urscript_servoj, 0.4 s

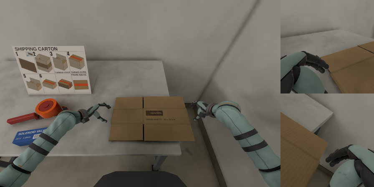R joints 9 41 -10 108 57 -73 52, 462 -293 48, 1 26 -97, 100 -7 -1, 70, tips 13 -2 104, 18 81 105, 4 81 105. L joints 10 39 -19 100 78 -43 30, 461 184 39, 1 -68 -73, -99 7 -8, 70, tips 13 2 104, 18 -80 105, 3 -81 105. Torso joints 277. Base. Head 0 45. Camera 119 0 620, 64 0 -77, 0 -100 0
servoj([0.1513, 0.7189, -0.1677, 1.8921, 1.0002, -1.2685, 0.9108]) # right
rq_move(34) # right
set_thumb([0.013, -0.002, 0.104]) # right
set_index([0.018, 0.081, 0.105]) # right
set_middle([0.004, 0.081, 0.105]) # right
servoj([0.1664, 0.6760, -0.3299, 1.7425, 1.3610, -0.7551, 0.5161]) # left
rq_move(32) # left
set_thumb([0.013, 0.002, 0.104]) # left
set_index([0.018, -0.080, 0.105]) # left
set_middle([0.003, -0.081, 0.105]) # left
set_torso([0.277])
set_base([0.000, 0.000, 0.0000])
set_head([-0.0012, 0.7809])

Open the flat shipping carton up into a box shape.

servoj([0.1418, 0.6859, -0.1913, 1.8240, 0.9483, -1.1861, 0.8488]) # right
rq_move(35) # right
set_middle([0.004, 0.080, 0.105]) # right
servoj([0.1765, 0.6261, -0.3658, 1.6822, 1.2731, -0.7308, 0.4940]) # left
rq_move(31) # left
set_base([0.000, 0.000, -0.0001])
